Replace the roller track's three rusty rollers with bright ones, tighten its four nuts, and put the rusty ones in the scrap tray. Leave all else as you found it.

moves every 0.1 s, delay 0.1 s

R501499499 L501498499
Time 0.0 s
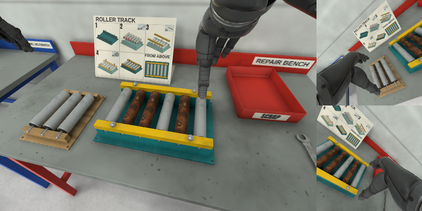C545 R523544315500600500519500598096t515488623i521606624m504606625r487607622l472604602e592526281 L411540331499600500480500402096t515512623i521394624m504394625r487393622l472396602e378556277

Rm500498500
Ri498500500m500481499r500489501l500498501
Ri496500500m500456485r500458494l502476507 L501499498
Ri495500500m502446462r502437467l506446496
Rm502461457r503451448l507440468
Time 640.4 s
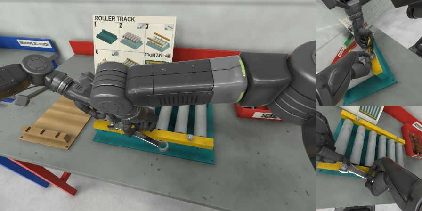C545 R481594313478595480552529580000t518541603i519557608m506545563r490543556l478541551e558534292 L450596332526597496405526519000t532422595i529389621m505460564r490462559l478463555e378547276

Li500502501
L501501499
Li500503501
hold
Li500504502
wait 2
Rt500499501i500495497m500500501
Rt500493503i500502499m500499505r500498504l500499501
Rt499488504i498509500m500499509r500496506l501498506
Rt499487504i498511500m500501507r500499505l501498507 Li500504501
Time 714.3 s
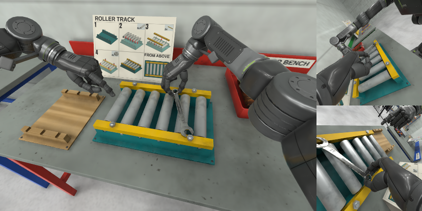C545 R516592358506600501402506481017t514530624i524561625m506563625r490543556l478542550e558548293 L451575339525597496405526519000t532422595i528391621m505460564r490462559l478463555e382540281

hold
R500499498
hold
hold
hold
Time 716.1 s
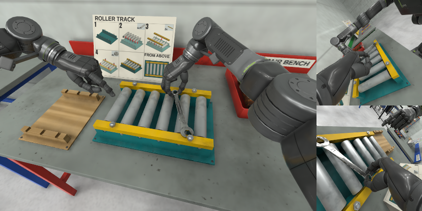C545 R516592358503600500403503478017t515530624i524562625m506563625r490543556l478542550e558549293 L451575339525597496405526519000t532422595i528391621m505460564r490462559l478463555e382540281

R508499498500505500500
R508499499500505500500
R504499499500502501500
R499498498
R497498497500498501500
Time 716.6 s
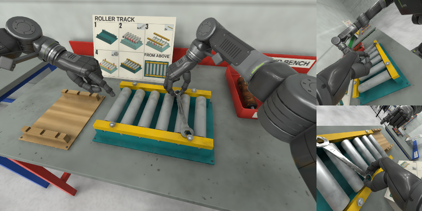C545 R518592358503600500401503483017t515530624i524562625m506563625r490543556l478542550e563549293 L451575339525597496405525519000t532422595i528391621m505460564r490462559l478463555e382540281

R497498497500497501500
R499499497
R500499496
hold
Rt502528489i498488496
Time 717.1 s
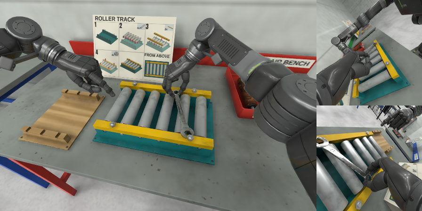C545 R517592358502600500402502481017t515530624i524561625m506563625r490543556l478542550e562550293 L451575339525597496405526519000t532422595i528391621m505460564r490462559l478463555e382540281

hold
hold
R502498497
R502498495
R502499494501500501500
R502499494
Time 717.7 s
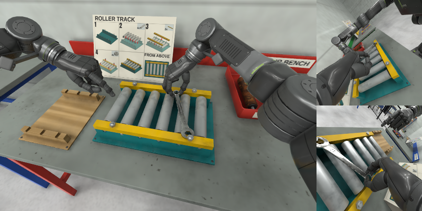C545 R517592357502600500402502481017t515530624i523562625m506563625r490543556l478542550e563550293 L451575339525597496405526519000t532422595i528391621m505460564r490462559l478463555e382540281

R502498493
R501498493
R502499494
R502499495
R502498495
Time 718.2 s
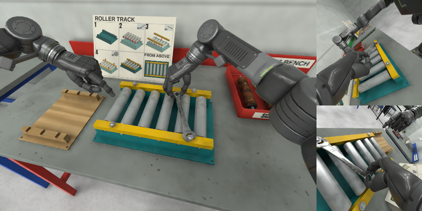C545 R517592355501600500402501481018t515530624i523562625m506563625r490543556l478542550e569551293 L451575339525597496405526519000t532422595i528391621m505460564r490462559l478463555e382540281

R502498495
R502498496
hold
hold
R506498497500503501500
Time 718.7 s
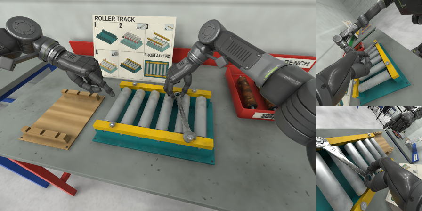C545 R518592354501600501402501481018t514530624i523562625m506563625r490543556l478542550e572551292 L451575339525597496405526519000t532422595i528391621m505460564r490462559l478463555e382540281

R511498498500506501500
R514498498500507500500
R513497497500507500500
R513498497500508500500
R513498497500508500500
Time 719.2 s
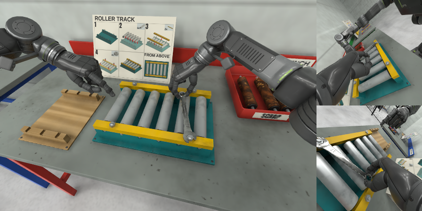C545 R522592354500600501400500490017t514530624i523562625m506563625r490543556l478542550e578551290 L451575339525597496405526519000t532422595i528391621m505460564r490462559l478463555e382540281

R513498497500507500500
R513498496500507500500
R513499496499507500500
R513499495499507500500e515498494
R513499495500508500500
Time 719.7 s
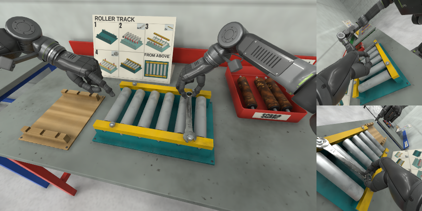C545 R529592353500600500400500506017t514530624i523562625m506563625r490543556l478542550e587552288 L451575339525597496405526519000t532422595i528391621m505460564r490462559l478463555e382540281

R513499495500508500500
R513499495500507500500
R513499495500507500500
R513499494500507500500
R512499494500508500500
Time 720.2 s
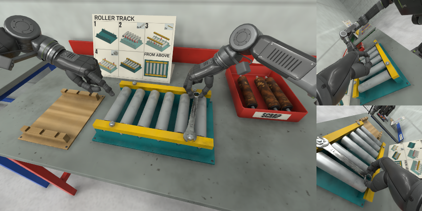C545 R535591352500600500402500520018t514530624i523562625m506563625r490543556l478542550e596551284 L451574339525597496405526519000t532422595i528391621m505460564r490462559l478463555e382540281

R512499493499508500500
R512498493499507500500
R511498492500507500500
R511498492500507500500
R511498492500508500500t504528489i499488496
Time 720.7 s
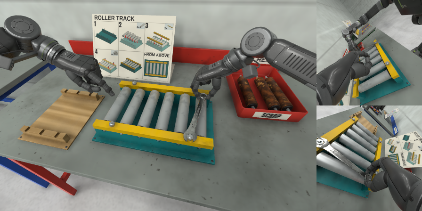C545 R541591350500600500405500532018t514530624i523562625m506563625r490543556l478542550e603551279 L451574339525597496405526519000t532422595i528391621m505460564r490462559l478463555e382540280

R511498492500508500500e512495490
R511499491500507500500
R511499491500507500500
R511499491499507500500
R511498491499508500500
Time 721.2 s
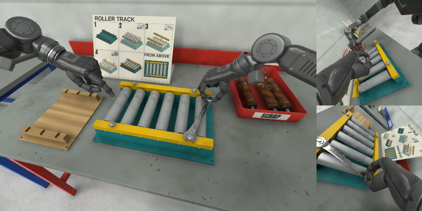C545 R546592347500600501411500545017t514530624i524562625m506563625r490543556l478542550e610550274 L451575339525597496405526519000t532422595i528391621m505460564r490462559l478463555e382540281

R511498490500508500500
R511499489500507500500
R511499489500507500500
R510499489499508500500
R510499489499508500500
